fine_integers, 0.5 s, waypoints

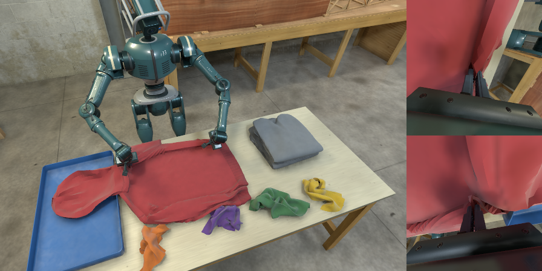R 448 -257 847, -42 0 -91, 0 -100 0, 4. L 424 247 837, -62 0 -79, -79 0 62, 7. Base. Camera 1417 -140 1938, -68 23 -70, 32 95 0
44825,-25693,84712,30639,25,-6774,434,42393,24746,83737,18404,-18304,-6328,703,0,0,0

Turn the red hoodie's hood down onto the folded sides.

44873,-25689,84730,30640,13,-6775,0,42354,24780,83796,18425,-18326,-6342,463,5,0,4
